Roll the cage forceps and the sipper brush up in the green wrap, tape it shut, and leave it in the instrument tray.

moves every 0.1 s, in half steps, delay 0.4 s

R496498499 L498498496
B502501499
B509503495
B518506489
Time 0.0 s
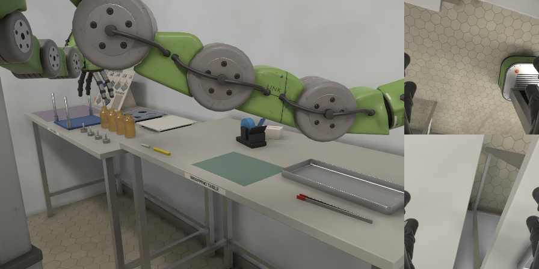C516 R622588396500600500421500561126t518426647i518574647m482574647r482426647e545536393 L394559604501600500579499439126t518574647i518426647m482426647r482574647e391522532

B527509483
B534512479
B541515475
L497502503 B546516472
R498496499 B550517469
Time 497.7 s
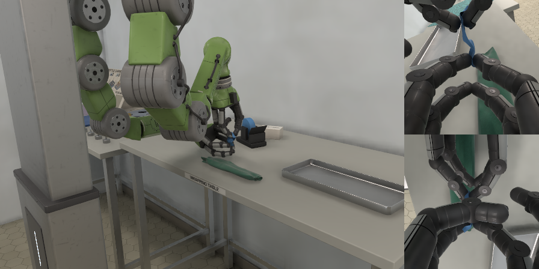C516 R518582528512599510578484560012t518521610i518549647m482508647r482492647e487554457 L518596532565521426425537445000t518507648i518493648m482495648r482506647e426568522

Rt500501501 L498500499495498503500
Rt500500498
Rt500499499
Rt500500498
Rt500494509
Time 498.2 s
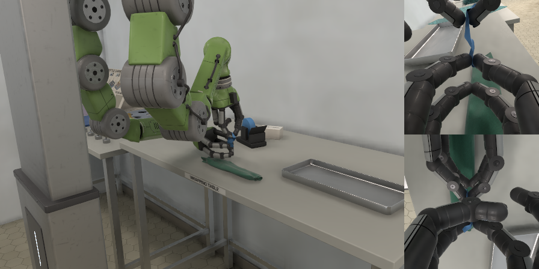C516 R518582528512599510578484560012t518522613i518549647m482508647r482492647e487554457 L518597531566515426425523438000t518507648i518493648m482495648r482506647e426568522

Rt500492512
Rt500493510
Rt500493507
Rt500493506
Rt500493505
Rt500493505
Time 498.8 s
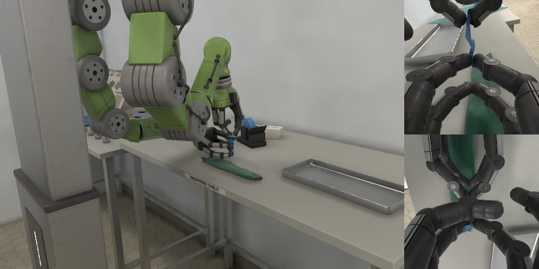C516 R518582528512599510578484560018t518516621i518549647m482508647r482492647e487554457 L518597531566516426425522438000t518507648i518493648m482495648r482506647e426568522

Rt500493505
Rt500492505
Rt500492504
Rt500490506
Rt500486508
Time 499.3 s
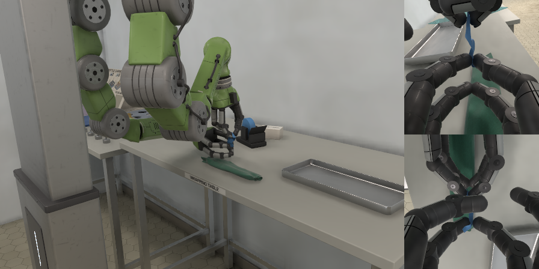C516 R518582528512599510578484560027t518507628i518549647m482508647r482492647e487554457 L518597531566516426425522438000t518507648i518493648m482495648r482506647e426568522

Rt500486507i500496500
Rt500486506i500492500
Rt500486505i500494501
Rt500487504i500492500
Rt500490503i500492500
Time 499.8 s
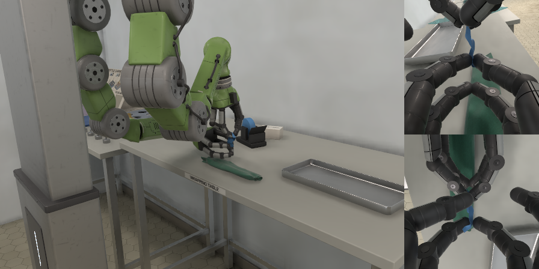C516 R518582528512599510578484560041t518492638i518549647m482508647r482492647e487554457 L518597531566516426425522438000t518507648i518493648m482495648r482506647e426568522

Ri500492499
Ri500492499
Ri500492499
Ri500492499
Ri500492499
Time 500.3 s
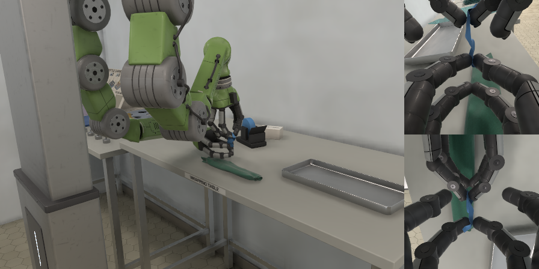C516 R518582528512599510578484560053t518471646i518539647m482508647r482492647e487554457 L518597531566516426425522438000t518507648i518493648m482495648r482506647e426568522

Ri500492498
Ri500492498
Ri500492498
Ri500492498
Ri500492498 L501498498505502497500
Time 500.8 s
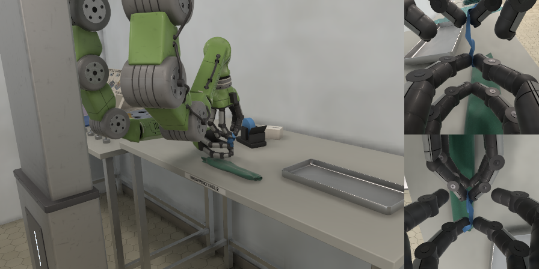C516 R518582528512599510578484560043t518469647i518528646m482508647r482492647e487554457 L518597531566516426425522438000t518507648i518493648m482495648r482506647e426568522

R500500497502500501500i500492497 L505498504509504492500
Ri500493497 L508500506514504488500
R500502497503500502500i500493497 L508500509514504488500
R497504498i500493497 L508500506516504490500
R497504498503500502500i500493497 L507500508517504488500
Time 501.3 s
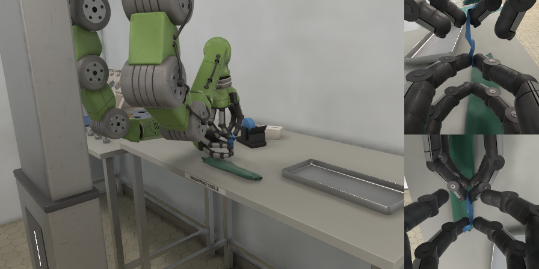C516 R518582528512599510578484560031t518469647i518516643m482508647r482492647e487554457 L518597531565516426425523438000t518507648i518493648m482495648r482506647e426568522

R497504498503498502500i500493496 L507500508517506488500
R497506498503498502500i500493496 L507500508517506488500
R497506498503500502500i500493496 L507500508518506486500
R498506499503500502500i500494496 L507500508518506486500
R500506497505500504500i500494496 L507500508518506486500
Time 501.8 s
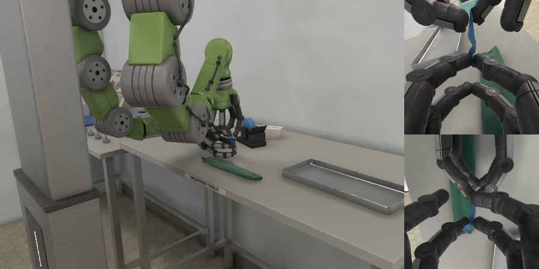C516 R518583528511599512579484560021t518469647i518505638m482509647r482492647e487555456 L520597533564519426426539445000t518507648i518493648m482495648r482506647e428568525

R500506497i500494496 L508498506520506485500
R500508497505498504500i500494495 L508498506521506483500
R500508497503498505500i500494495 L508498506522508485500
R501510496503500505500i500494495 L508498506522510485500
R500510497505500504500i500495495 L509496505522512485500
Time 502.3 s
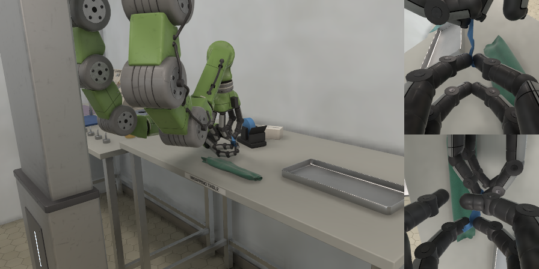C516 R518584528508599515579485560011t518469647i518496632m482508647r482492647e487557455 L522598536563523426429555457000t518507648i518493648m482495648r482506647e431567527

R500510497506498505500i500495495 L508498503522512485500
R500510497506498505500i500495495 L508498503524512486500
R498510496503500505500i500496496 L505498504524510486500
R498510496505500504500i500498496 L505494504521510486500t500489495i500514494m500514494
R498510499505498504500i500499497 L503494502521510486500i500513494m500513494
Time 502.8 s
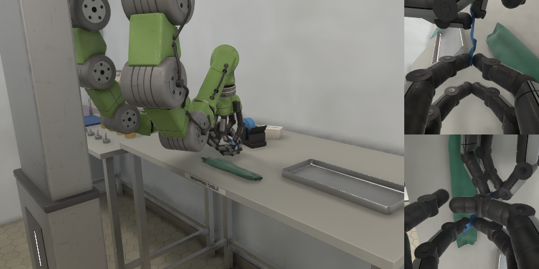C516 R518587528504598518579486560002t518469647i518487625m482508647r482492647e487560453 L524598538560528425435571474000t518507648i518493648m482495648r482506647e433567530

R498512499505498504500 L502496501521512486500
R500512500503500505500i500499498 L500498500518510486500
R500512497505500504500i500500498 L503498500517510488500
R500512497505500504500 L501500498513508490500
R498512496 L501500498512508491500
